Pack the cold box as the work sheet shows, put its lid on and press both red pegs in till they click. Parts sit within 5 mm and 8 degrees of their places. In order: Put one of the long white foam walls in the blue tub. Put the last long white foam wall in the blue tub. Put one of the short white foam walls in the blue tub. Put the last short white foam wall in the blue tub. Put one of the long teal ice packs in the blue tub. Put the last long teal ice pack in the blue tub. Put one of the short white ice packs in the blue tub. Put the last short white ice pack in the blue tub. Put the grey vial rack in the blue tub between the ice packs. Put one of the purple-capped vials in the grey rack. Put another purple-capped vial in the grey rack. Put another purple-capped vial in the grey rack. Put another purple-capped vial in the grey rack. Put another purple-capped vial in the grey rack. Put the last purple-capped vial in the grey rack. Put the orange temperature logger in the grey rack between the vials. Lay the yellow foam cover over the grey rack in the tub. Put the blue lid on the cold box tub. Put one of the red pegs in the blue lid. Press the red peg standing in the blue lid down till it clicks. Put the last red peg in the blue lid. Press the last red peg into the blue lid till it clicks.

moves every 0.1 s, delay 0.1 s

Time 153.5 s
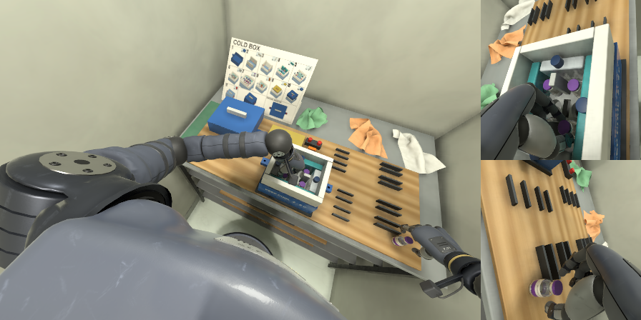C561 R638650266533594506482500598027t515518625i515575625m507543574r490541566l478539559e628550181 L543644322481598498404481479008t515470625i515438625m507455563r490458556l478459551e450606324

hold
R500501501t500506500i500495500 L499499500t500493498i501507498
R501502501 L499498500t500501500i500501500
R500502500t500506500i500495500 Lt500502500i500499500
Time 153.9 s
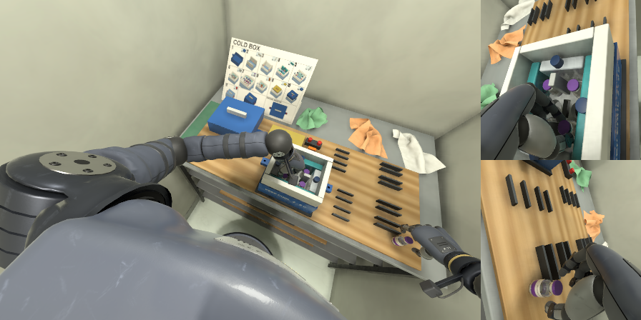C561 R638650266533594506482500598025t515519625i515575625m507543574r490541566l478539559e628550181 L543644322481598498404481480008t515470625i515438625m507455563r490458556l478459551e450606324

Rt500505500i500495500 L500499500t500502500i500497500
Rt500505500i500495500 Lt500503500i500496500
Rt500505500i500495500
Rt500505500i501495500 Lm500501503r500501502l500501502
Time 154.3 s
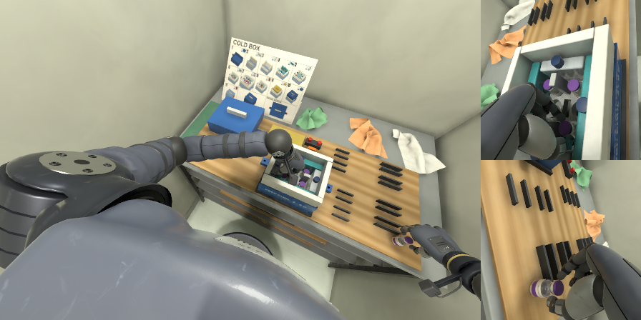C561 R638650266533594506482500598015t515526625i515568625m507543574r490541566l478539559e628550182 L543644322481598498404481479013t515473625i515435625m507455563r490458556l478459551e450606324

Rt500505500i501495500 Li500499500m500500506r500503503l500501504
Rt500505500i501495500 Lm499500506r500502506l500501503
Rt500503499i500497499 Lm499500503r500501504l501501505
R500498500t501508497i501492497m500500498r500500499l500501499 L500498500m499500502r500500503
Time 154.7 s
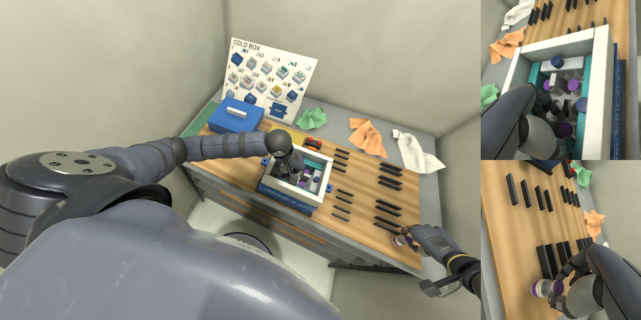C561 R638650266533594506482500598008t515530625i516564626m507543574r490541566l478539559e628550182 L543644322481598498404481480016t515475625i515433625m507456568r490460560l478460554e450606324

R499486502t501513495i501487495m500500497r500500497l501500497 L502485500m500500502r500500502l501501504
R494473506t501515495i502486495m500500497l501501497 L504470501500499499500m500500502r500500502l500500502
R482467513501499499500i502487496m500500497r500500497 L501461506500497499500m500500502r500500502
R470467521501498499500t501514496m500500497r500500497l501501498 L494459513500495499500m500500502r500500502l500500501
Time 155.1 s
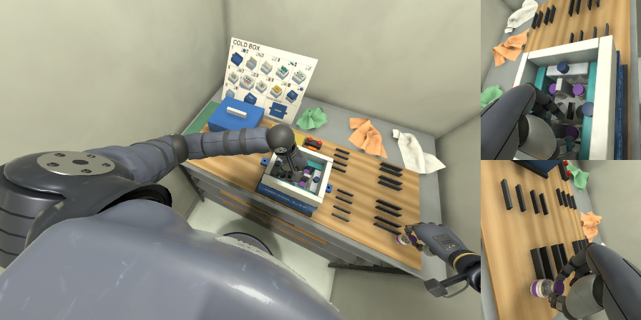C561 R637644267533594506482500598007t515531624i515562625m507543572r490541563l479539557e626549178 L544637322482598498404482479016t515475625i515432625m506456571r490460564l479461559e452604326

R463471527m500500497l500500498 L484470528501492498500m500500502r500500502
R460477530501499500500m500500497r500500497l500500498 L476485542501489497500m500500502
R459481531502499500500 L473493548500488496500m500500502
R459483530m500500497r500501497l500501498e513505534 L473495549501489496500e482496500
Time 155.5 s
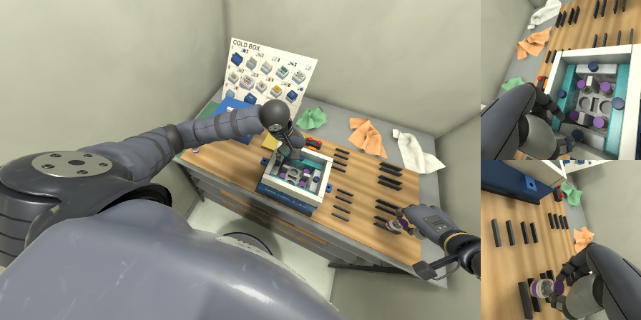C561 R620631280534594509479498598007t515531624i516563625m507544567r490541560l479540554e630549185 L537624336487599497407486465015t515475625i515432625m506456573r490460566l478461560e443598331

R459484530501499499500e513507540 L473494548501489496500e470490502
R459484530501499499500m500500497r500501498l500501498 L472494546501488496500
R459483531502499500500 L473493548502488496500
R458483531m500501498r499501499l500501499 L474496547502488496500
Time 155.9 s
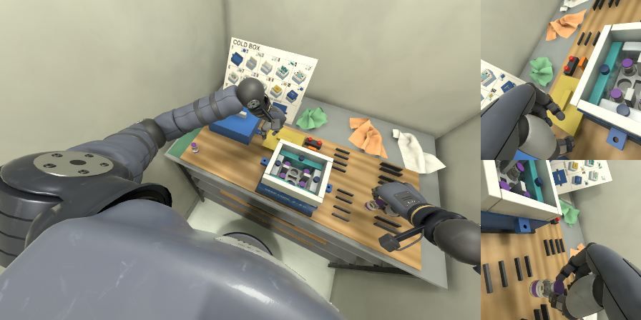C561 R604624292534593511478497598007t515531624i516563625m507544565r490541557l478541552e634551199 L527621355492600496413492451015t515475625i515432625m506456574r490460566l478461560e434595332

R458483531501499500500 L475495548503488497500
R458483532501498499500e497501563 L476496547503489497500
R458483531e492499564 L479496539502491497500
R458483531501499500500e486499562 L483497529501493498500
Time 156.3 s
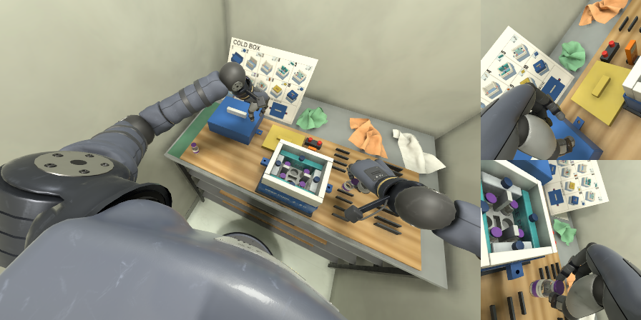C561 R585617305534593513476495597007t515531624i516563625m507545563r490542557l478542551e635553225 L516619376498600499423498437015t515475625i515432625m506456574r490460566l478461560e427592331

R459484531502499500500e481499559 L490498516501496499500
R460487530502499499500e478498556
R460497529502499499500e475503552
R462508527502499500500
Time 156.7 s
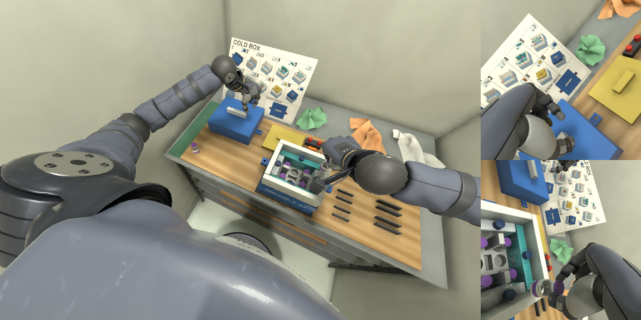C561 R567610319535592515475494597007t515531624i516563625m507545563r490542557l478542551e628552251 L511619384500600499427500432015t515475625i515432625m506456574r490460566l478461560e425590331

R474519519501499500500
R487523509501499500500
R496516502
L501499499
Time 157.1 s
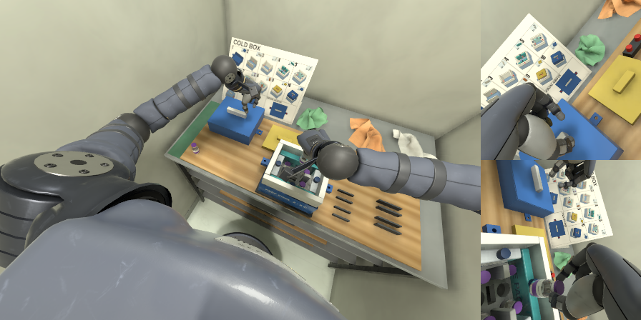C561 R555618328535592517474492596007t515532624i516563625m507545563r490542557l478542551e618560264 L512619384500600500427500432015t515475625i515432625m506456574r490460566l478461560e425590331

hold
hold
R500510500502500500500
R500521500503500500500
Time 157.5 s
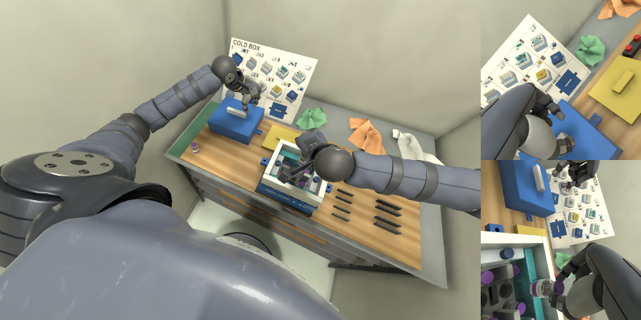C561 R555619328535592518474491596007t515532624i516563625m507545563r490542557l478542551e618561264 L512619384500600500427500432015t515475625i515432625m506456574r490460566l478461560e425590332

R500530500502500500500e496517499
R500534500e495517500
R500532499e495517499
R500527499
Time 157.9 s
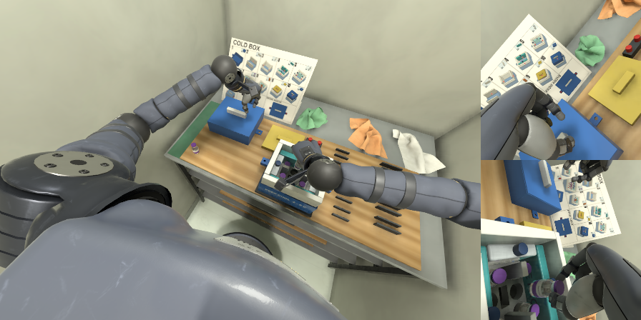C561 R555630329535591520474489596007t515532624i516563625m507545563r490542557l478542551e617567264 L511619384500600500427500432015t515475625i515432625m506456574r490460566l478461560e425590332

R500519499
R500511499
R500506499
R500504500
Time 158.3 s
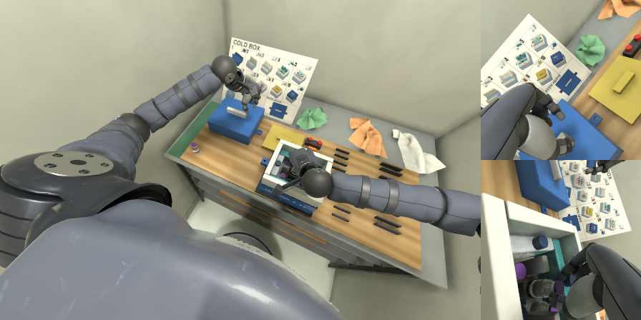C561 R555639328535591520474489596007t515532624i516563625m507545563r490542557l478542551e615572263 L512618384500600500427500432015t515475625i515432625m506456574r490460566l478461560e425590332

R499504500
R499504500
R500505500
R500507500
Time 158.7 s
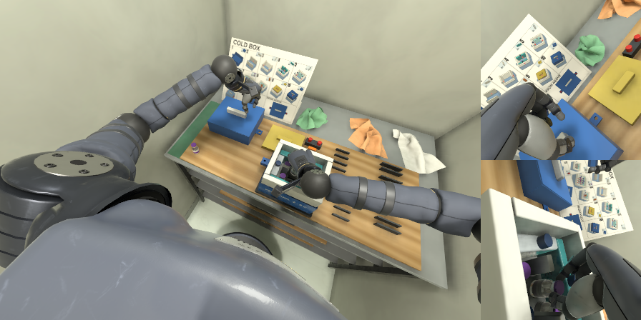C561 R555641328535591520474489596007t515532624i516563625m507545563r490542557l478542551e615573263 L512619384500600500427500432015t515475625i515432625m506456574r490460566l478461560e425590332

R500507500
R501506500
R500504500
Rt503514496r500501499
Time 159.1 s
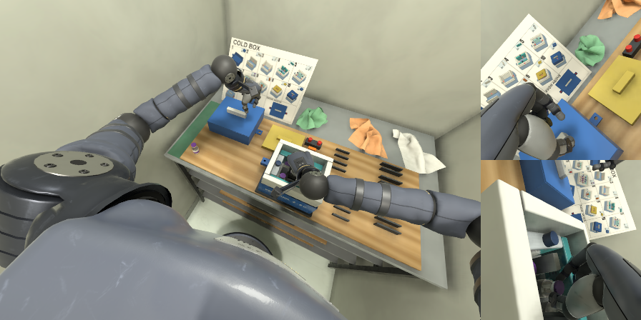C561 R555644328535591520474489596007t515532624i516563625m507545563r490542557l478542551e614575263 L512618384500600500427500432015t515475625i515432625m506456574r490460566l478461560e425590332

hold
hold
Le504506497
Le512517492
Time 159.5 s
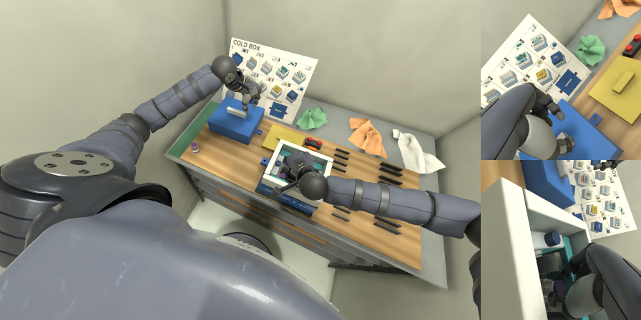C561 R555645328535591520474489596007t516532624i516563625m507545563r490543556l478542551e614575263 L512618384500600500427500432015t515475625i515432625m506456574r490460566l478461560e425590332

Le518525488
Le522527486
Le525526485
Le528524485
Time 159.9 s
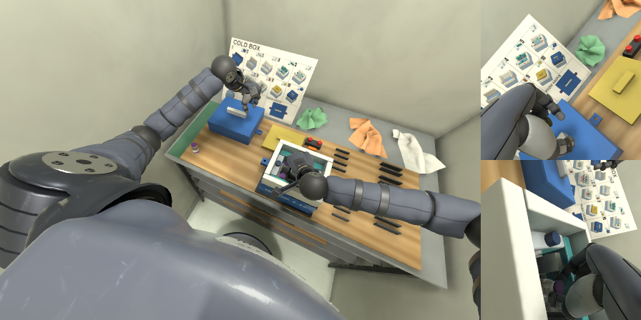C561 R555645328535591520474489596007t516532624i515563625m507545563r490543556l478542551e614575263 L512619384501600500427500432015t515475625i515432625m506456574r490460566l478461560e432600327

Rt501514496 Le530522485
Le532520484
Le534517484
Le526511489
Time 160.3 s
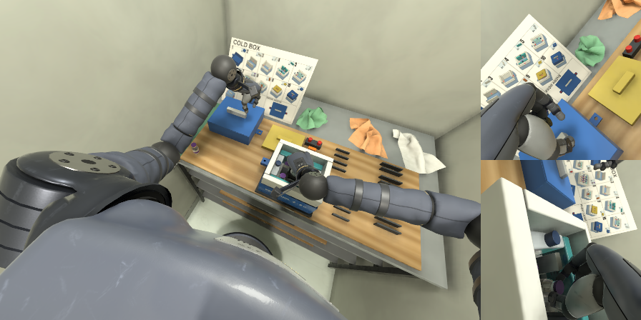C561 R555645328535591520474489596007t516532624i515563625m507545563r490543556l478542551e614575263 L511619384501600499427500432015t515475625i515432625m506456574r490460566l478461560e445610320

hold
hold
hold
R500499500t500508498i501492498 L498486500501505501500t500506500i500494500
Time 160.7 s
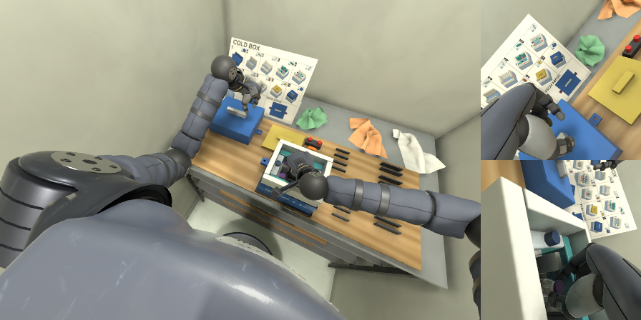C561 R555645328535591520474489596007t516532624i515563625m507545563r490543556l478542551e614575263 L511618384500600500427500432015t515475625i515432625m506456574r490460566l478461560e451612317

R501498500t500501500i500499500 L495472498501511501500t500508500i500492500
Rt500499500i500501500 L490467496500515500500
Rt500498500i500502500 L484471495500518500500
Rt500497500i500503500 L477479492501519500500
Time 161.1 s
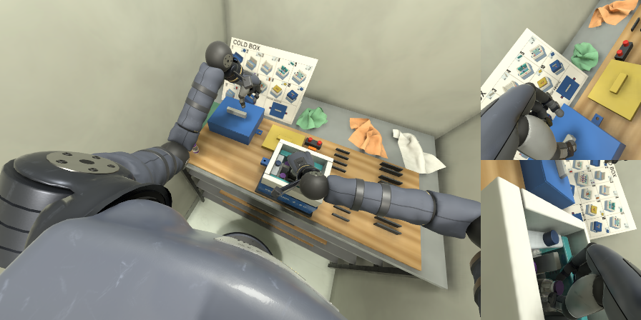C561 R555644328535591520474489596009t516530625i515564625m507545563r490543556l478542551e614575263 L509609383499600501418500443026t515481625i515425625m506456574r490460566l478461560e449608322

R499497500 L470488489501519500500
R498484498t500497500i500501500m500500502r500499501l500499501e502489503 L464501486500519501500e462495496
R499469497m500499506r500499502l500500503e506481503 L459510484500519501500e454496490
R505460497499501501500i500501500m500498507r500498506l501498505e511476498 L454516483500519500500e447495484
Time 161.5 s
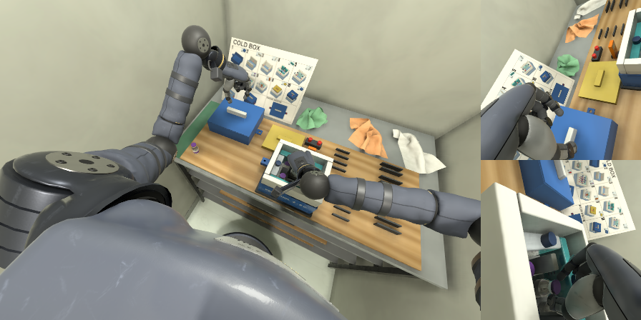C561 R555641328535591520474489596014t516527624i515567625m507545563r490543556l478542551e615573263 L497604379499600503405500469027t515482625i515424625m506456574r490460566l478461560e438605323

R515460497498503503500m499499507r500499504l500499503e516473490 L452520483500520500500e451496480
R534471498497506506500m499500505l501498504 L452521484501519500500
R550484499496507508500r500500502l501499504 L454522483500519500500e460494477
R558490499496508508500t499500500m500500502l501499503 L456523483500519500500e460488478
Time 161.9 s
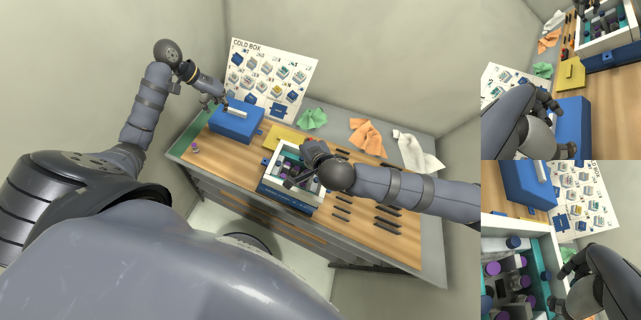C561 R563626327532593516479490597015t516526624i515568625m506543572r490541561l478540556e623563258 L476612372500600505400500498027t515482625i515424625m506456574r490460566l478461560e418604315

R558492500496508508500m500501502r500500502 L458526484500519500500
R556493500496508509500r500500502l500500501 L462530485501519500500
R555493500497508509500r500500502 L468533488501519501500e477489487
R556494499497508508500r500500502e509486469 L477538491500519501500e483489493
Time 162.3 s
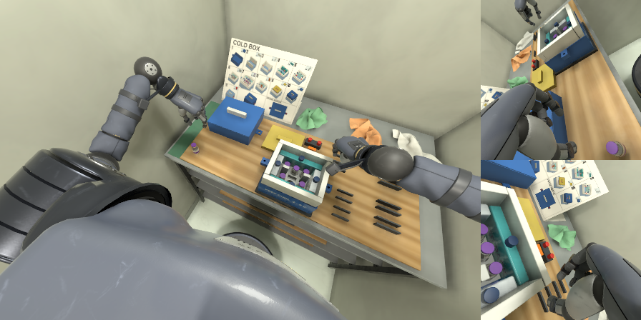C561 R587622326521598507491494599015t515526624i515568625m506544574r490541564l479539559e631556240 L458623365502600506404501527027t515482625i515424625m506456574r490460566l478461560e404601305

R558494499497508508500e507487473 L484541493500519500500
R559494499498508509500r500499501e505490476 L492538496501516500500
R558494500498508509500e503492483 L497531498501512500500
R548495500499506507500e502493488 L499517500
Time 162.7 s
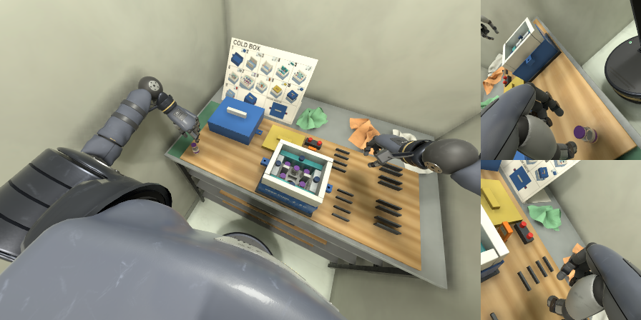C561 R612620325508600502504498600015t515526624i515568625m506544574r490541566l479539559e635550228 L450640362504600506414500552027t515482625i515424625m506456574r490460566l478461560e400599303

R535497499499505505500 L500505500500502500500
R518498499
R505499500500501501500
R500500500
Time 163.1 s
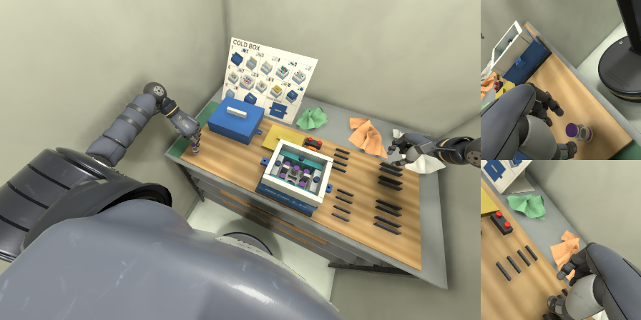C561 R627618325500600500511500599015t515526624i515568625m506544574r490540566l479539559e635548224 L450644362504600506418500557027t515482625i515424625m506456574r490460566l478461560e401600304

hold
hold
Rt500496501i500505501m500500504
Rt500484502i500517502m499503521
Rt500472501i503526501m498524542
